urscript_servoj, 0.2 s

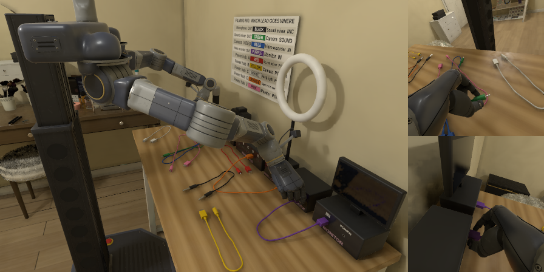R joints 40 77 -111 67 -138 76 -34, 610 -376 46, 38 -2 -92, -4 -100 0, 11, tips 16 29 124, 15 64 125, 7 45 63, -10 43 56, -22 42 51. L joints 45 81 -112 62 121 -97 -108, 398 292 67, -26 22 -94, 64 77 0, 0, tips 16 -36 125, 16 -58 125, 6 -45 62, -10 -42 56, -22 -42 51. Torso joints 578. Base. Camera 131 -900 567, 27 87 -43, 96 -29 0
servoj([0.6990, 1.3389, -1.9413, 1.1648, -2.4159, 1.3232, -0.5997]) # right
rq_move(226) # right
set_thumb([0.016, 0.029, 0.124]) # right
set_index([0.015, 0.064, 0.125]) # right
set_middle([0.007, 0.045, 0.063]) # right
set_ring([-0.010, 0.043, 0.056]) # right
set_little([-0.022, 0.042, 0.051]) # right
servoj([0.7770, 1.4200, -1.9634, 1.0866, 2.1031, -1.6950, -1.8932]) # left
rq_move(254) # left
set_thumb([0.016, -0.036, 0.125]) # left
set_index([0.016, -0.058, 0.125]) # left
set_middle([0.006, -0.045, 0.062]) # left
set_ring([-0.010, -0.042, 0.056]) # left
set_little([-0.022, -0.042, 0.051]) # left
set_torso([0.578])
set_base([0.000, 0.000, 0.0000])

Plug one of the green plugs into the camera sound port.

rq_move(206) # right
set_thumb([0.016, 0.024, 0.124]) # right
set_index([0.015, 0.069, 0.125]) # right
set_middle([0.007, 0.044, 0.068]) # right
set_ring([-0.010, 0.041, 0.061]) # right
set_little([-0.021, 0.039, 0.055]) # right
servoj([0.7776, 1.4203, -1.9634, 1.0878, 2.1031, -1.6946, -1.8928]) # left
rq_move(255) # left
set_thumb([0.018, -0.058, 0.116]) # left
set_index([0.020, -0.037, 0.116]) # left
set_ring([-0.010, -0.043, 0.056]) # left
set_little([-0.021, -0.042, 0.052]) # left
set_base([0.000, 0.000, 0.0007])
